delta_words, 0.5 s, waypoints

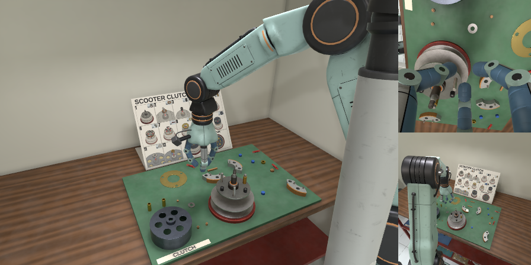R 14 470 660, 1 100 0, -13 0 99, 24, tips 0 -20 146, 17 10 146, -17 10 147. Base. Camera 654, 1 48 88, 100 -1 0

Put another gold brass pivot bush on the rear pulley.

R left 159 down 75 near 26 tipleft 1 close 1t500500500i500500500m500500499 B500500500
